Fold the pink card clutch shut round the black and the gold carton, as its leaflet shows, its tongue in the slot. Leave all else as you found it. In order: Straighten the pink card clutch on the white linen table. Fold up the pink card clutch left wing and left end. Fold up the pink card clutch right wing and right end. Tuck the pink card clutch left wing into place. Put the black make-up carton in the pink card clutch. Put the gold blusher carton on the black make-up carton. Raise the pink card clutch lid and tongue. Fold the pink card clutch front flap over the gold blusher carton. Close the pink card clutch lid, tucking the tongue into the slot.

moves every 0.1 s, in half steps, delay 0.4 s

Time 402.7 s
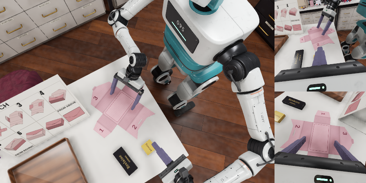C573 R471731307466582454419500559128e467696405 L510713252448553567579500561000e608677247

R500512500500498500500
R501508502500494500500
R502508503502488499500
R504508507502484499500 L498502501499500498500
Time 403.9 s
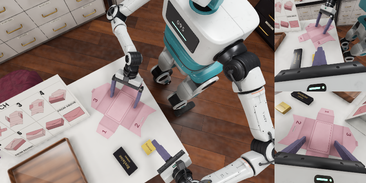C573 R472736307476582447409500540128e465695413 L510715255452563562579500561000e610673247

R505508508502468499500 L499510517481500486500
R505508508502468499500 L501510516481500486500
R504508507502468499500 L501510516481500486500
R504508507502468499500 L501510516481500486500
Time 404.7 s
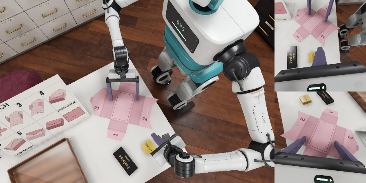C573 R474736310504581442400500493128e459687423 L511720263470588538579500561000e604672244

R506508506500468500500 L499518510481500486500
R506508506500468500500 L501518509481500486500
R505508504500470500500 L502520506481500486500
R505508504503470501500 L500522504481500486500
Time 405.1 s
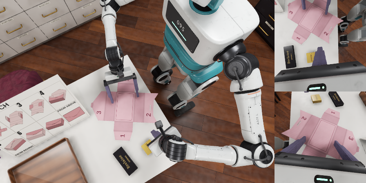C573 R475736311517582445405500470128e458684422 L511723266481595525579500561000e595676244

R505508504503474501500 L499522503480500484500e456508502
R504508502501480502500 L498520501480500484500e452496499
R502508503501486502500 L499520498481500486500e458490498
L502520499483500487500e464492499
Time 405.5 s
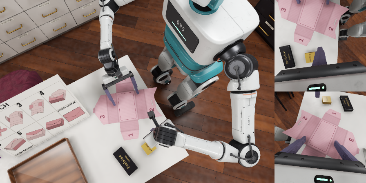C573 R476736311529581449413500450128e457683420 L511727268492599511579500561000e586680245

R499508503503496501500 L502512499489500493500e477496501
Re498494497 L500504500496500498500
hold
hold
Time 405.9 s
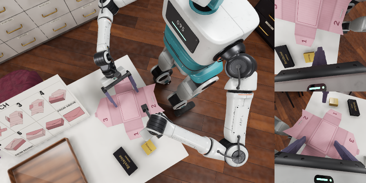C573 R477736311534581453420500440128e457683418 L511731268502600498579500561000e579679245

hold
hold
hold
R501496502
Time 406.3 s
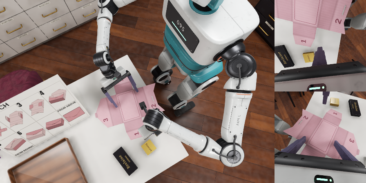C573 R477736311535582454420500439128e457682417 L511733268505600493579500561000e576678245

R501484502500500500500
R502482496500514500500
R504492491500530500500
R504498488500538500500
R503498486500538500500
R504500488500538500500
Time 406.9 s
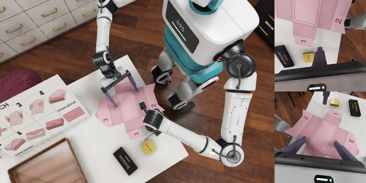C573 R477735312535582454420500439128e456681418 L511733268505600493579500561000e576678245

R504502491500536500500
R501510494500522500500
R501518497
R500520500
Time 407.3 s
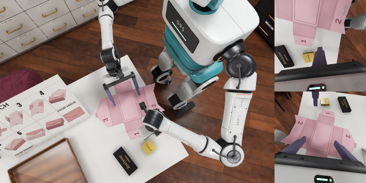C573 R477734309522582447408500462128e456682420 L511733268505600493579500561000e576678245

R500514500
R499512503500496500500
R500512504502492499500
R500512507503486501500
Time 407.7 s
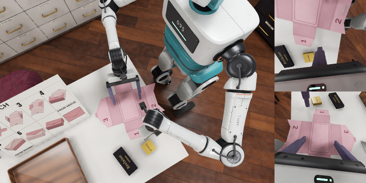C573 R478736308512582444402500478128e458684420 L511733268505600493579500561000e576678245

R499512510503480501500
R497512511503478501500
R499512513503476501500
R499512513503474501500 L497500499
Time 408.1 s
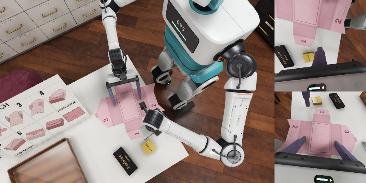C573 R478736308515581444403500475128e458684420 L511733268505600493579500561000e576678245

R500512512503474501500
R499512510503476501500
R499512510503476501500
R499512510503476501500
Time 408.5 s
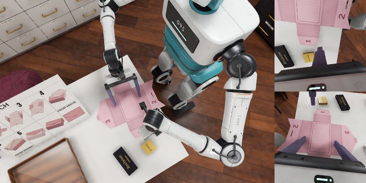C573 R478736309523581447408500460128e457682420 L511733268505600493579500561000e576678245

R499512510503476501500
R501512509503480501500
R502512506503486501500
hold
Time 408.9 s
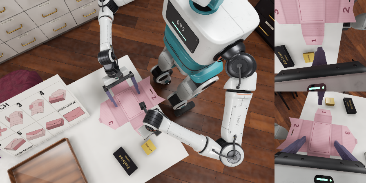C573 R478736311531581450415500448128e457682419 L511733268505600493579500561000e576678245

hold
hold
hold
hold
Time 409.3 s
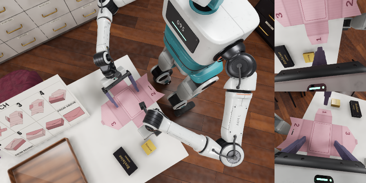C573 R478736312536581454422500438128e456681417 L511733268505600493579500561000e576678245

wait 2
R501512502 L500516500
R500512500 L500530500
L500532500
L500528500
L496518505
L494510509
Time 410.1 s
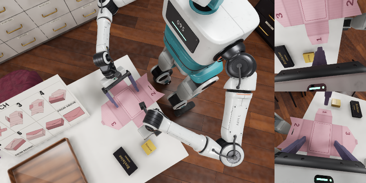C573 R478736312536581455422500437128e456681417 L511734268505600493579500561000e576679245

L490510514
L486510519
L487508517
L490504514
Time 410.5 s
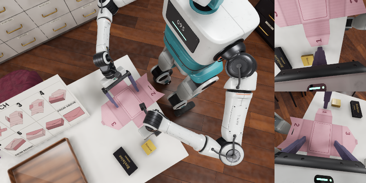C573 R478736312536581455422500437128e457681417 L511738268505600492579501562000e576680246

L494498509
L494492509
L494482509
L492476510e494484494
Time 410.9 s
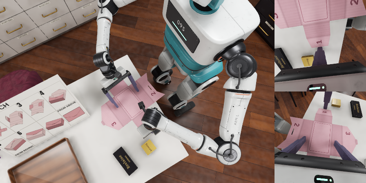C573 R477736312536582455422500437128e456681417 L510738269506599491579501562000e574681246

L492476510e493478493
L490476511e493480493
L489476512e490484495
L488476515e485482495
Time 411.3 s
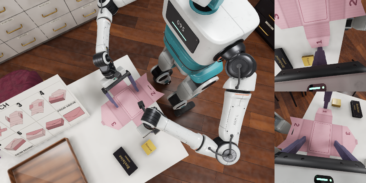C573 R477736312536582455423500437128e456681417 L510736269506599492579500562000e574679246

L486478519e481478496
L482484521e481478496
L481496522504500502500e480480498
L482508521507500503500
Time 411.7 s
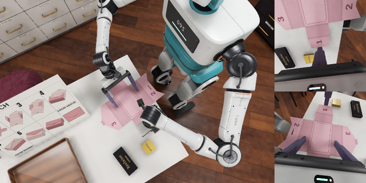C573 R477736312537582455423500437128e456681417 L509730271506600492579500562000e571675244

L482512523509500506500
L480512524514502510500
L480512524516500514500
L481512522517500513500
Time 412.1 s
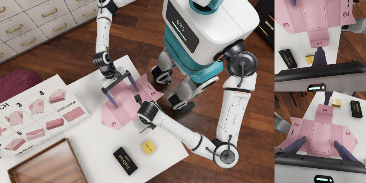C573 R477736312537582455423500437128e456681417 L506728275505600493579500561000e568671244

L483518522516500511500
L487520513511500510500
L507508489502500503500
L525496465494500494500
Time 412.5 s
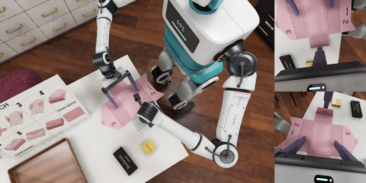C573 R477736312537582455423500437128e456681417 L501731281497600503579500561000e570674244

L529508463489500490500
L521528473486500490500
L507534489
L497526502
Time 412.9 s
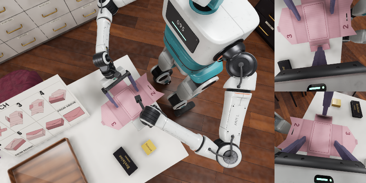C573 R477736312537582455423500437128e456681417 L501733281493599509579500561000e574674243

L492516510
L489506512
L492504510499500498500
L496504505
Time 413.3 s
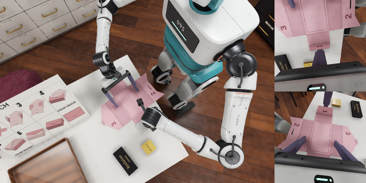C573 R477736312537582455423500437128e456681417 L504738276498600502579500561000e573675244

L496498505
L496492505
L494484506
L493478507
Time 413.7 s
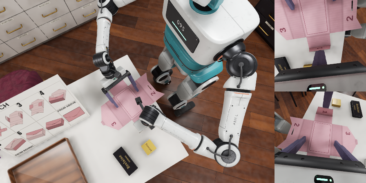C573 R477736312537582455423500437128e456681417 L503738278499600501579500561000e571676245

L490474511505500504500
L488472515510500508500
L484474520515500512500
L478476526519502514500
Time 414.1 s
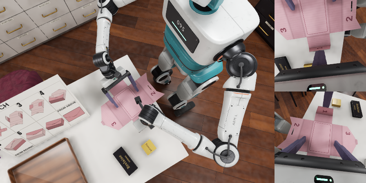C573 R477736312537582455423500437128e456681417 L503737278500600500579500561000e570675244

L470482535522502517500
L463490547522500517500
L458508553520500516500
L459526552516500511500
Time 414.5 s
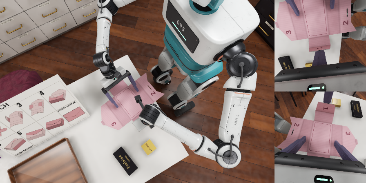C573 R477736312536582455423500437128e456681417 L502731280495600506579500562000e572673244

L466540543507500503500
L472540534495500496500
L482534523491500494500
L490526511492500495500
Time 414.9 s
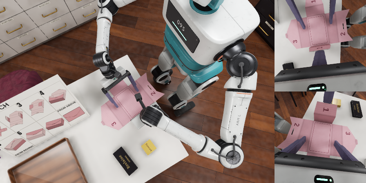C573 R477736312537582455423500437128e456681417 L494728290483596521579500561000e572677245

L497514502496500498500
hold
hold
L517484478510500508540
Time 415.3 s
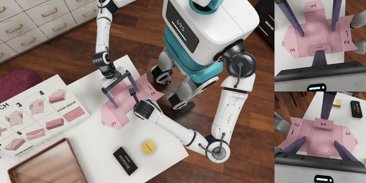C573 R477736312537581455423500437128e456681417 L489736297485597519579500561000e564680248

L533466455522500517540
L539462449524500520540
L533470458523500518540
L521480470521500515540
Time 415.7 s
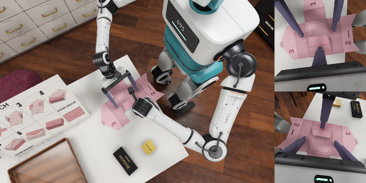C573 R477736312537581455423500437128e456681417 L489736297485597519579500561000e567680247

R501510502503498501500 L513486480520502513540
R498496504509500506500 L507494489517502513540
R493480511515500512460 L504498495514500510540
R482470523519500514460 L498500501509498506540
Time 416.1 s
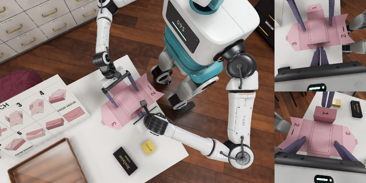C573 R477736312537582455423500437128e456681417 L497729287472590535579500562027e589674243

R470472538521500518460 L494504506502500503531
R462486548523500518500 L488508515500500500500
R458496553523500518460 L482510523
R456500554523502518460 L471514537
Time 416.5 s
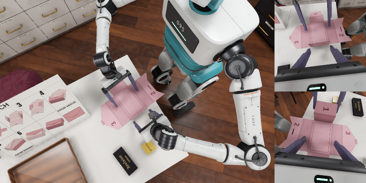C573 R477735313533586460422500437128e455678415 L498728285466583545579500561097e595672243

R456500554523502518460 L463518550
R456500554523500518460 L459520552
R457500556523500518460 L462524548
R458502553523502518460 L475524532
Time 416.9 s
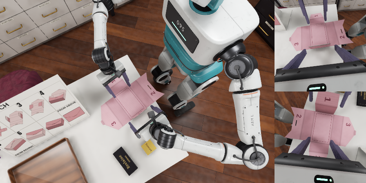C573 R468731324519595477422500437088e452669415 L495729289465582546579500561128e591676243

R459506552522502517460 L488522515
R467510545519500514460 L496520505
R472510534515500512472 L498516501
R484506520510500508500 L502514499
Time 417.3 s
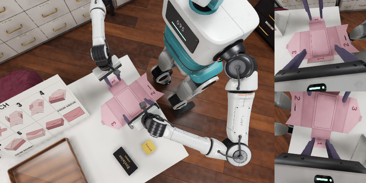C573 R458731336505600493421500438048e451663415 L487734300465582546579500561128e581682246

hold
hold
hold
hold
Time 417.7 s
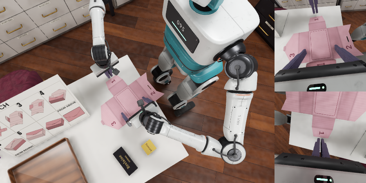C573 R452732344496600505421500439005e451662416 L486736300465582546579500561128e581683247

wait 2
R497516499504500502500
R496530500508500505500
R497532499508500505500
R496526498
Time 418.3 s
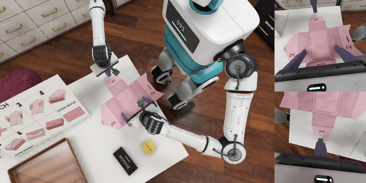C573 R451732345494600507421500439000e451662415 L486736300464581546579500561128e581683247

R501516494
R505510492
R507508489
R509504487
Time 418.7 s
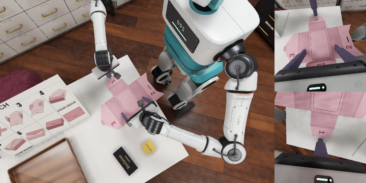C573 R451738345491599511421500439000e451664412 L486736300464581546579500561128e581683247

R509502485
R509498487
R506492491496498498500
R508486490493498497500
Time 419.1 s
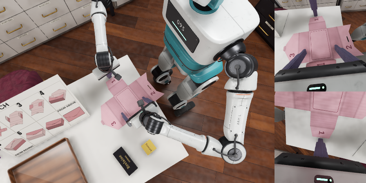C573 R451738345491599512421500439000e451664411 L486736300465581546579500561128e581683247

R508484490492500495500
R507484489494500494500
R507482489494500494500
R509478487494500494500
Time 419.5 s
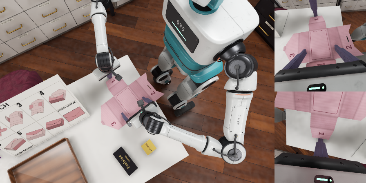C573 R452737344491599511421500438000e451663411 L486736300464582546579500561128e581683247

R505478492
R505478492
R509478487
R513482483
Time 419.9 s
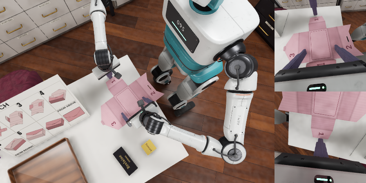C573 R453732342494600508421500439000e451662412 L486736300464581546579500561128e581683247

R515496479499500498500
R514508481496500498500
R508510490
R502504496
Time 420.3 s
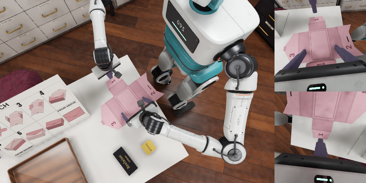C573 R455728339494600507421500439000e451660409 L486736300464581546579500561128e581683247

hold
hold
R485506514
R473514529
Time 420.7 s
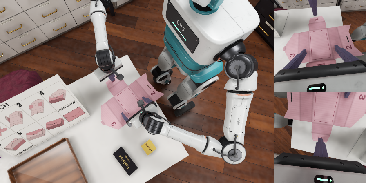C573 R457729337495600506421499439000e451661408 L486736300464581546579500561128e581683247

R469528536502498499500
R473540531503498501500
R483544518
R493538507
R498522501
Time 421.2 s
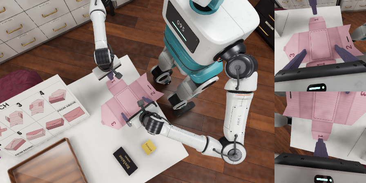C573 R454730340495600506421500439000e451661411 L486736300464581546579500561128e581683247

hold
hold
hold
hold
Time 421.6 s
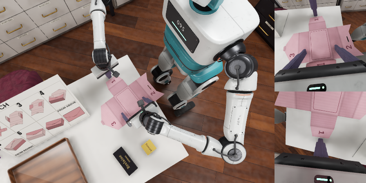C573 R451738345495600506421500438000e451664415 L486736300464581546579500561128e581683247

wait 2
R502512496
R506512494
R510510489
R512510485
R512508485499500498500
R511506488
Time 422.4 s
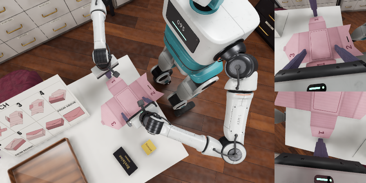C573 R451738345494600507421500438000e451665414 L486736300464581546579500561128e581683247

R508500490
R508492490
R508482490
R510476489
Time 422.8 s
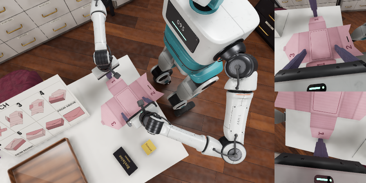C573 R451738344494600508421500439000e451665413 L486736300465582546579500561128e581683247

R511476488
R510476486
R506476491
R506478491
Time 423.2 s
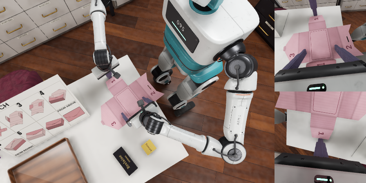C573 R452736344494599508421500439000e451664413 L486736300465582546579500561128e581683247

R509480487
R511482484
R513496480499500498500
R513508480498500497500
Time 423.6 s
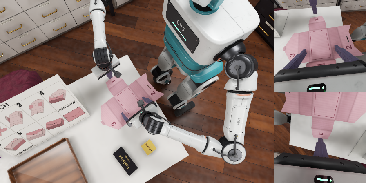C573 R454730341494600507421500438000e451661411 L486736300464581546579500561128e581683247

R509510487
hold
R500502500
hold
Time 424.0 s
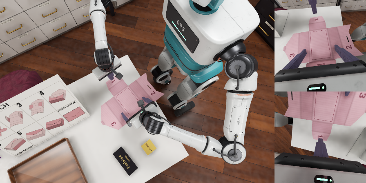C573 R456728338495600506421500438000e451660408 L486736300464581546579500561128e581683247

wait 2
R486506516
R474512530501500502500
R469528536
R473540531
